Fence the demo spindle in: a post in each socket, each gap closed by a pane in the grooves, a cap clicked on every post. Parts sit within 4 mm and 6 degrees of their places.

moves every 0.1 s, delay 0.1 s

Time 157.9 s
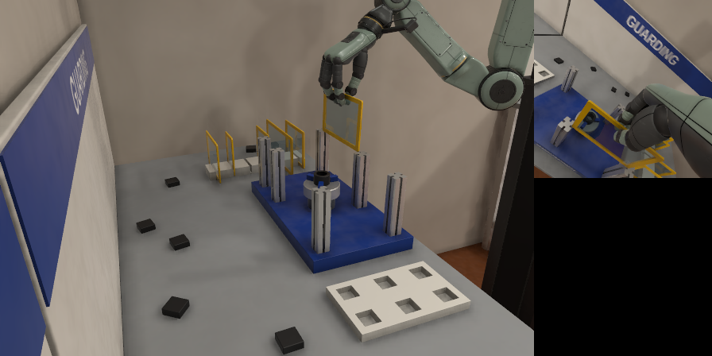C524 R544559508494600498408493461000t520547649i528565650m505565649r483563646e639557511

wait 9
R500500499
R500500499500500499500
R500500499
R500500499500500499500
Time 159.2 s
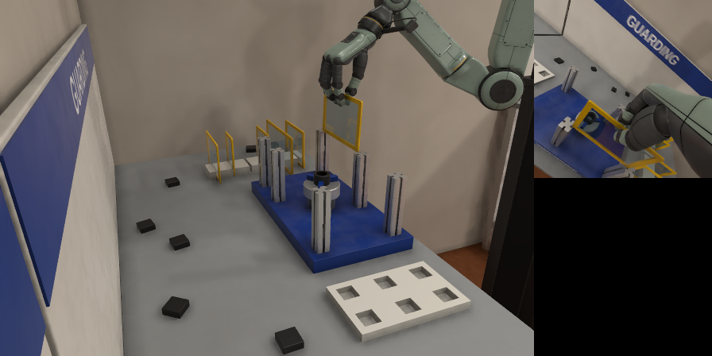C524 R544559508495600498408494461000t520547649i527565650m505565650r483563646e639557511

hold
hold
R500501500
R500502500
R500500500
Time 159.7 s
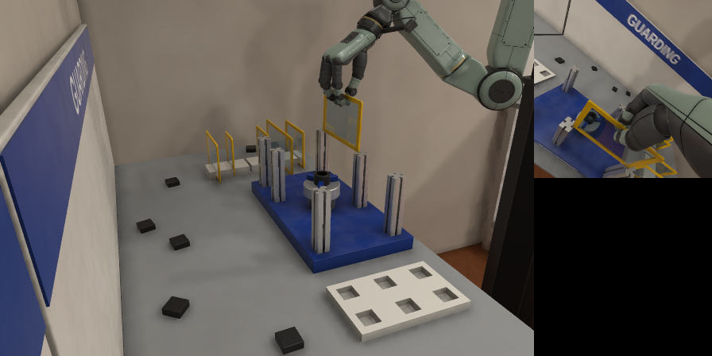C524 R544560507495600498408495461000t520547649i527565650m505565650r483563646e639557511

hold
hold
hold
R500499500
hold
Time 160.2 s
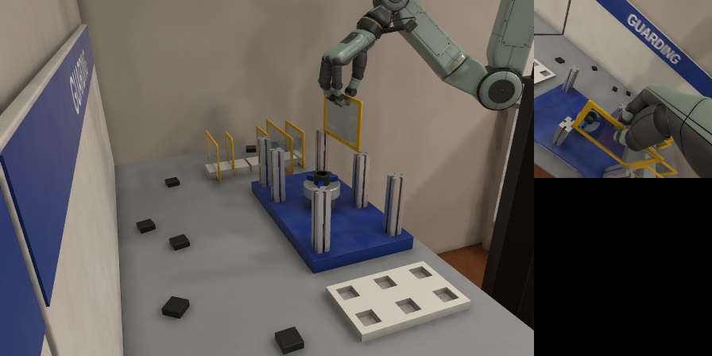C524 R544560507495600498408495461000t520547649i527565650m505565650r483563646e639557511

hold
R500499500501500500500
R500499500501499500500
R500499500501499500500
hold
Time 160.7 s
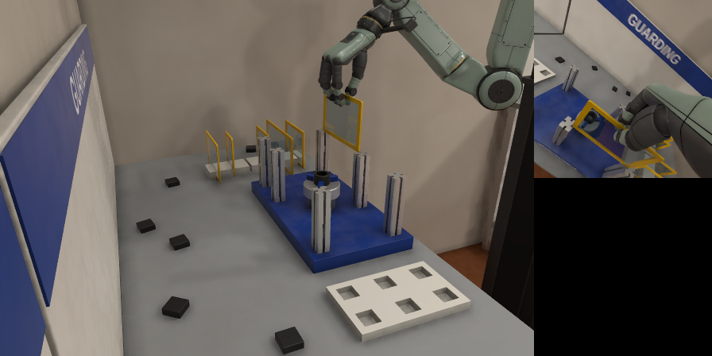C524 R543559507495600499408495460000t520547649i527565650m505565650r483563646e638557511

hold
hold
hold
R500501500
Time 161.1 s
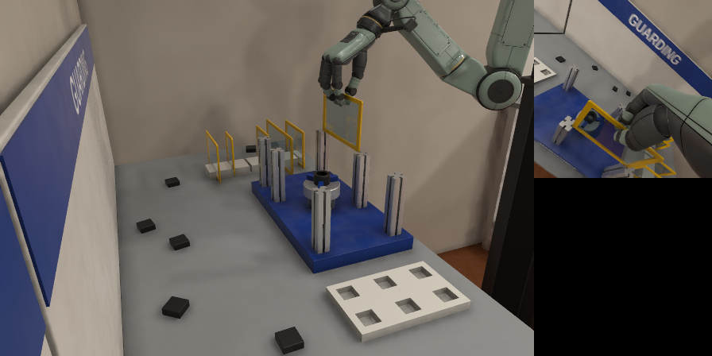C524 R543559507495600500408495460000t520547649i527565650m505565650r483563646e638557511

R501502500
R501502500
R500501500
R500501500
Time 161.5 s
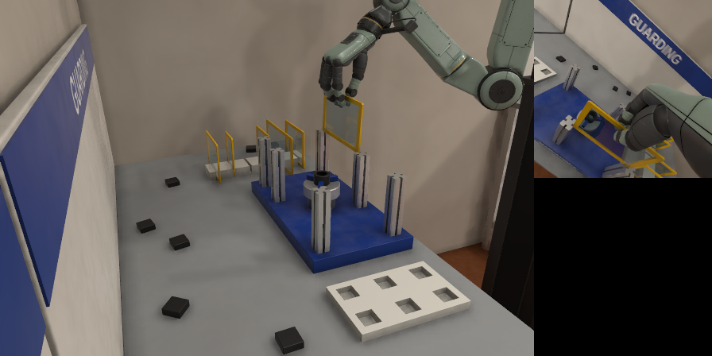C524 R544560507495600500408496460000t520547649i527565650m505565650r483563646e639557511

R500502500
R500503500
R500504500
R500504500
